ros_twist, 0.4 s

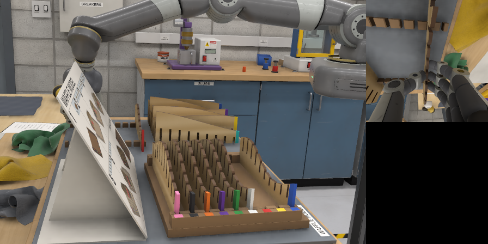R 846 163 78, 22 -31 -92, 91 40 8, 0, tips 0 -13 175, 30 10 178, 0 10 178, -30 10 178. Base. Camera 275 1353 428, 19 -94 -27, -98 -21 5

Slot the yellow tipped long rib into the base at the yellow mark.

twist: {linear: {x: 0.001, y: 0.002, z: 0.057}, angular: {x: 0.00, y: 0.00, z: 0.00}}
gripper: {position: 0.000}
thumb: {thumb_x: 0.000, thumb_y: 0.000, thumb_z: 0.000}
index: {index_x: 0.000, index_y: 0.000, index_z: 0.000}
middle: {middle_x: 0.000, middle_y: 0.000, middle_z: 0.000}
ring: {ring_x: 0.000, ring_y: 0.000, ring_z: 0.000}
cmd_vel: {linear: {x: 0.000, y: 0.000}, angular: {z: 0.000}}
